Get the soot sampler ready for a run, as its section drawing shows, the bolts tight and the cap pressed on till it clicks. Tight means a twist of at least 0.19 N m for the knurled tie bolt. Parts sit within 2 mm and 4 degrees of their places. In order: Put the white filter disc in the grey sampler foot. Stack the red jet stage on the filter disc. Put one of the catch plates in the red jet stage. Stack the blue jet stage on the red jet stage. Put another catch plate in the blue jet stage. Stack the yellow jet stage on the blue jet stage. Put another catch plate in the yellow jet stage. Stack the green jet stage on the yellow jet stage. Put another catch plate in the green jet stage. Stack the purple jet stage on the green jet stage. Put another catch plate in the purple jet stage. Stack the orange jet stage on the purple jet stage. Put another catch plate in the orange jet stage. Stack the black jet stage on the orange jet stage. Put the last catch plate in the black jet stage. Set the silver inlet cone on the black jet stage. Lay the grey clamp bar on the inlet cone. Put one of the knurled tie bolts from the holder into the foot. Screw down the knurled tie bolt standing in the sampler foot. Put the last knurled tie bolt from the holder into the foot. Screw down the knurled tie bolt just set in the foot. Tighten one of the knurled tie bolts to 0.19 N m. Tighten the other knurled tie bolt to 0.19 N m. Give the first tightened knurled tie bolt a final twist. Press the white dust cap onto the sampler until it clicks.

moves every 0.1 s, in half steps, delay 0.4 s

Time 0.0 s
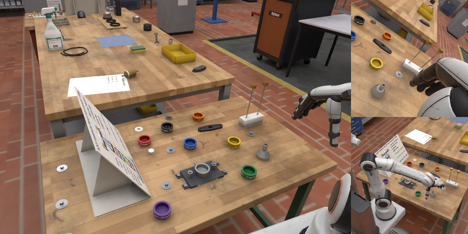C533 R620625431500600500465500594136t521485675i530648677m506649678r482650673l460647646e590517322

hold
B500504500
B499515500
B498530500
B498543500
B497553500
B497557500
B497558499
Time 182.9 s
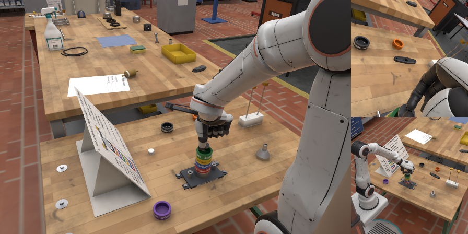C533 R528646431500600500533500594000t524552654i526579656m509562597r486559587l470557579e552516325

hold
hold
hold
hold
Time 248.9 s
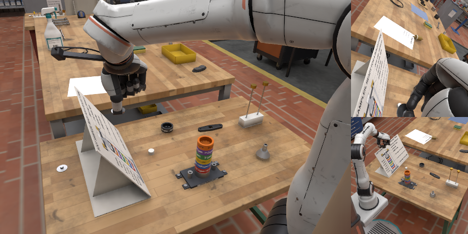C533 R464597408499600500492500600000t524553654i526579657m509563596r486558586l470557578e556516316

R591536528501516497500
R589540529501518497500
R584546529502518499500
R581550526502516499500
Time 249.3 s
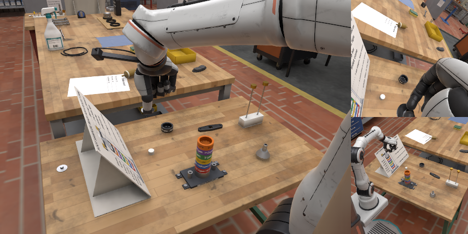C533 R484600414500600500504500600000t524553654i526579657m509563596r486558586l470557578e561516310

R582554525501516497500
R582554525501518497500
R578554525504516498500
R573554524504514498500
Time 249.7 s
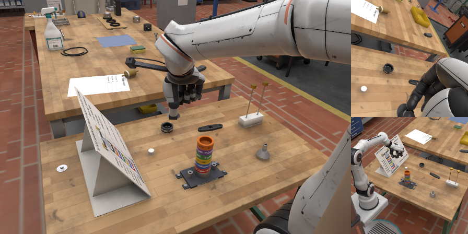C533 R503609420499600499516501599000t524553654i526579657m509563596r486558586l470557578e562516307

R558554518501512497500
R543554515501510497500
R524548507
R508540502
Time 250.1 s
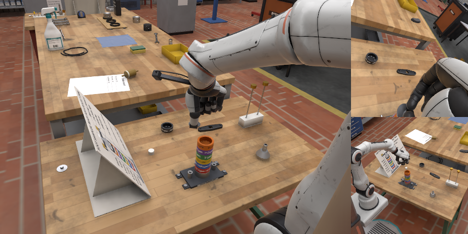C533 R520621426499600499527501596000t524553654i526579657m509563596r486558586l470557578e559516308

R503528501
R502516499
R502506499
hold
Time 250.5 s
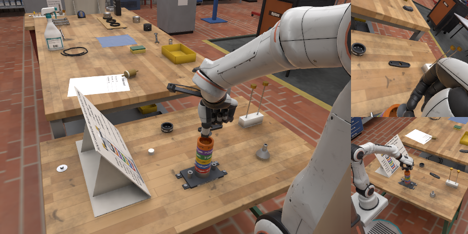C533 R529632429500600499533501594000t524553654i526579657m509563596r486558586l470557578e556516314

hold
hold
R500502500
R500506500
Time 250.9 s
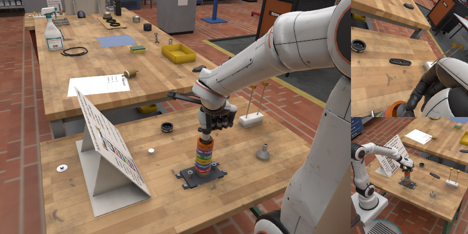C533 R529636429500600499533501594000t524553654i526579657m509563596r486558586l470557578e555516317

R500508500
R499508498
R499510498
R500508500
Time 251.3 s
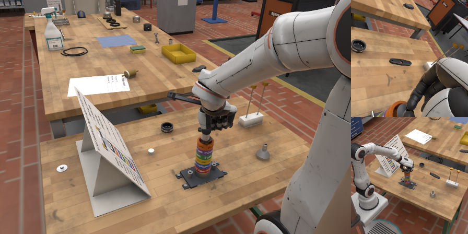C533 R529637429500600499534500594000t524553654i526579657m509563596r486558586l470557578e555516317

R500506500
R502504499
R502504499
R502504499
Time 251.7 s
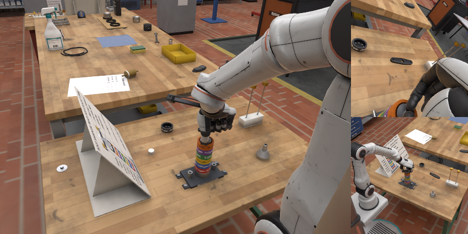C533 R529639429500600499534500594000t524553654i526579657m509563596r486558586l470557578e555516318

hold
hold
hold
Rt500501500
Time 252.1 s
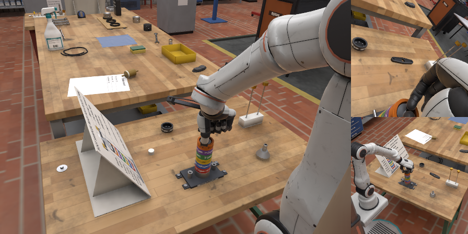C533 R529640429500600499533500594000t524553654i526579657m509563596r486558586l470557578e554516319

Rt501500500i500499500
Rt500499500i500501500
Rt500498500i500502500
Ri500504500m500500501r500500501l500500501
Rm500499504r500500503l500500502
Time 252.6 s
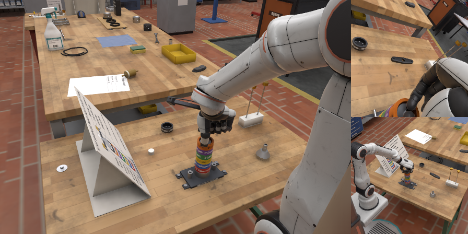C533 R529640429500600499533500594000t524553655i526579657m509563596r486558586l470557578e554516320

Rm500498505r500498504l501498504
Rm500498505r500498504l501498504
Rm500500503r500500503l501499503
Rm500501503r500500503l500500502
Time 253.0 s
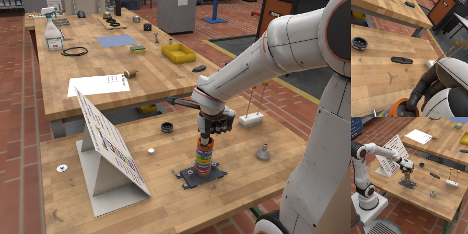C533 R529640429500600499533500594000t524551655i526582657m509563597r486558587l469557579e554516319

Rr500501502
hold
hold
R500494500
R500490500
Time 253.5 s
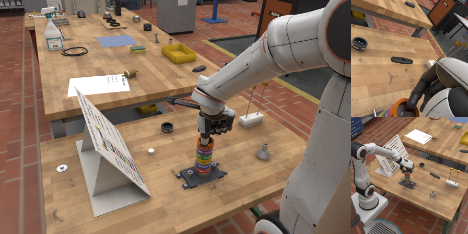C533 R529640429500600499533500594000t524551655i526583657m509561603r486557593l470555584e554516319

R502482499m500500501
R502476499l501500501
R502470499
R502466499
R500470500
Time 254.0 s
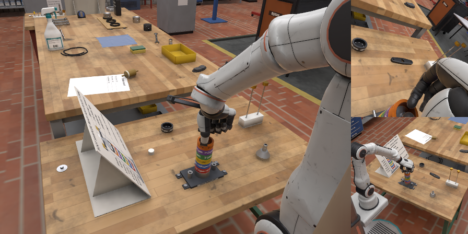C533 R529639429501600499534500594000t524551655i526583657m509562604r486557593l469555584e554516319

R500480500
R502492499
hold
hold
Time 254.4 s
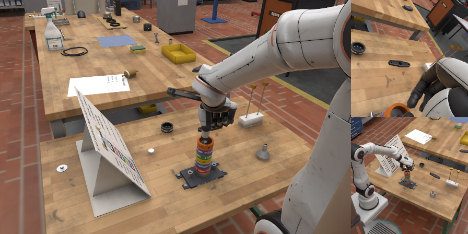C533 R529633429500600500534500594000t524551655i526583657m509561605r486557593l470555585e556516315

hold
Rt500498502i499502503
Rt500489511i496515514
Rt500470521i495539522
Rt500451520i496555515
Rt500447509i499546504
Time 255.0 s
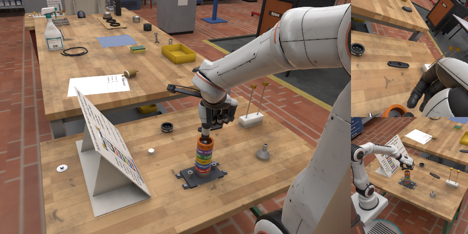C533 R529631429500600499533500594000t524551655i526583657m509561605r486557593l470555585e556516314

Rt498465500i501525498
Ri501510498
Rt498494498
hold
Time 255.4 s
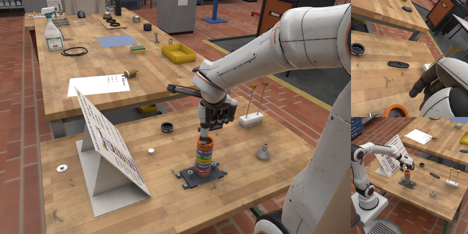C533 R529631429500600499533500594064t524511678i520632679m509561605r486557593l470555585e556516314

Rt499498500
hold
hold
hold
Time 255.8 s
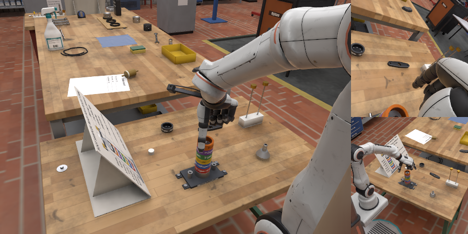C533 R529631429500600499533500594098t522486675i521648676m509561605r486557593l470555585e556516314

hold
R497498506t500508501i500490502
R493496516500498500500t500513501i500485502
R485496531500496500500t500515501i500483501
R479494544500494500500t500513500i500488500
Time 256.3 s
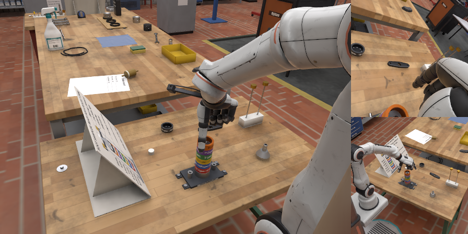C533 R529631429500600499533500594099t521485675i521649676m509561605r486557593l470555585e556516314

R470492558500490500500t500513500i500488500
R463490570503488501500t500513500i500488500
R461492579503488501500t500514500i500488500
R459494582501488502500t500501500i500499500
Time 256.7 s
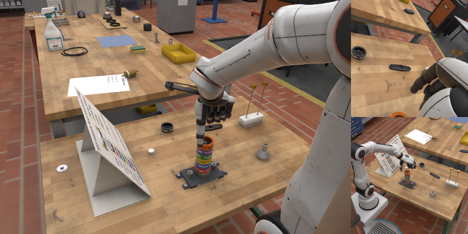C533 R527630434501600499532501595076t521499677i521631678m509561605r486557593l470555585e555516317

R458500585501488502500t500505500i500496500m500500499r500500499l500500499
R459510582503488501500t500501500m500500501r500500501l500501500
R459524580503488501500t500504500i500495500
R462534576504488503500t501500500i500499500r500500501l500500501
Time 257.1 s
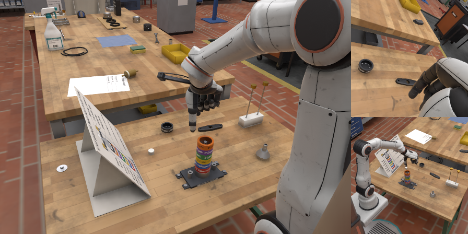C533 R519629450501600499523501597053t521515677i521617678m509561605r486557593l470555585e550517330

R464544572504488503500t500506500i500494500m500500499r500500499l500500499
R468550566504488503500t500502500i500499500m499500500r500499500l500499500
R468554566504490503500t500503500i500497500m500500499r500500499l501500500
R466554567505490502500i500502500m500500501r500500501
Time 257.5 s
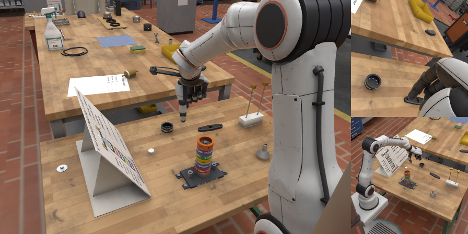C533 R509633467501600498514502599050t521517677i521614678m509561606r486557594l470556585e544522347

R465552565505490502500
R465554565504490503500
R469556560503490501500
R474556553503490501500
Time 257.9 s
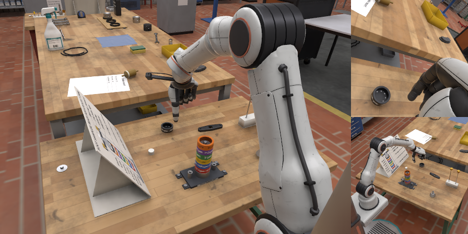C533 R502644482501600498506502600045t522520677i521611678m509561605r486557594l470555585e538531363

R484552536
R491548521504498503500
R495534507
R498520501
